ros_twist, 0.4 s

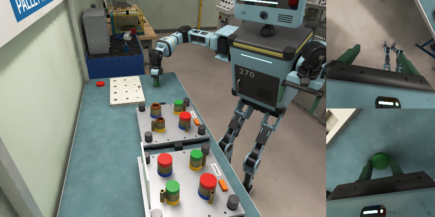R 354 -564 895, 0 0 -100, -81 -59 0, 46. L 373 294 1127, 0 0 -100, 0 -100 0, 110. Base. Camera 1248 476 1589, -57 -62 -55, -73 68 0

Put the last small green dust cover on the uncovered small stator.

right_twist: {linear: {x: 0.011, y: 0.018, z: 0.075}, angular: {x: 0.00, y: 0.00, z: 0.00}}
right_gripper: {position: 0.036}
left_twist: {linear: {x: 0.000, y: 0.000, z: 0.000}, angular: {x: 0.00, y: 0.00, z: 0.00}}
left_gripper: {position: 0.110}
cmd_vel: {linear: {x: 0.000, y: 0.000}, angular: {z: 0.000}}
